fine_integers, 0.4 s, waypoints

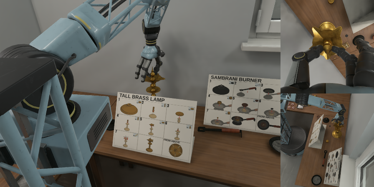R 834 -115 285, -1 1 -100, -76 65 1, 23, tips 0 -24 176, 30 94 176, 0 23 178, -30 95 177. Camera -279 -336 805, 83 23 -50, 22 -97 -7
83407,-11534,28497,13206,-28456,-126,2309,0,-2371,17563,3034,9443,17612,0,2268,17767,-3034,9479,17655

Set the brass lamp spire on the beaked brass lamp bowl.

83388,-11496,28378,13206,-28453,-125,804,0,-856,17053,3034,9449,17605,0,145,16949,-3034,9531,17580
